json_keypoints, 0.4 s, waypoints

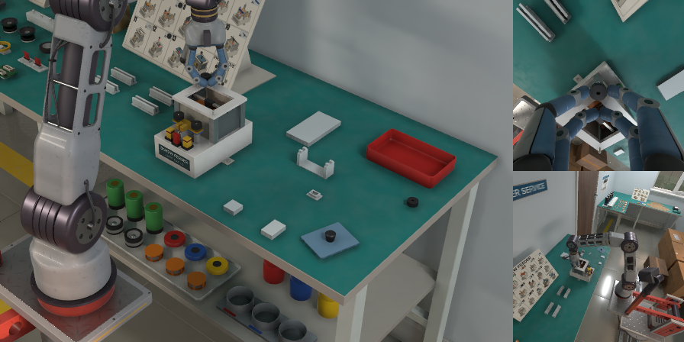R 803 75 152, -4 -6 -100, 77 -64 1, 23, tips 18 -19 146, 18 20 147, -18 7 143, -18 -7 143. Base. Camera -389 -1053 1100, 62 51 -59, 64 -76 2
{"arm": {"points": [807.7, 82.1, 271.8, 786.7, 89.2, 151.9, 819.5, 61.6, 152.2], "thumb": [18.3, -19.2, 146.2], "index": [18.4, 19.7, 147.3], "middle": [-18.4, 7.5, 143.1], "ring": [-18.4, -7.2, 142.8]}, "base": [0.0, 0.0, 0.000]}

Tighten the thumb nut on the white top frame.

{"arm": {"points": [807.6, 82.0, 271.7, 782.1, 92.9, 151.7, 824.0, 57.7, 152.1], "thumb": [18.3, -25.4, 146.3], "index": [18.4, 25.7, 146.4], "middle": [-18.4, 23.3, 145.8], "ring": [-18.4, -23.1, 145.9]}, "base": [0.0, -0.1, 0.000]}
